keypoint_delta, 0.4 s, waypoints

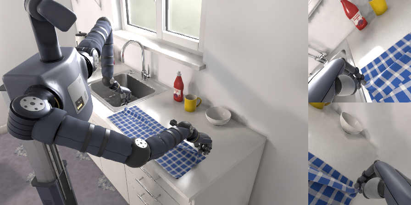R 203 814 872, 8 100 0, 81 -7 59, 0, tips 11 58 117, 19 46 123, 5 40 120, -12 47 122, -28 49 109. L -207 813 1335, -4 100 6, -78 0 -63, 0, tips 15 -61 116, 23 -46 123, 4 -45 122, -13 -51 122, -28 -53 109. Camera 1789, -1 52 85, 100 3 0

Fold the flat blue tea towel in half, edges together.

R510518511500500500500500500t507512493i501489494m500501500r500500500l500500500 L500500500t504491494i497509495m501503499r500500500l500500500
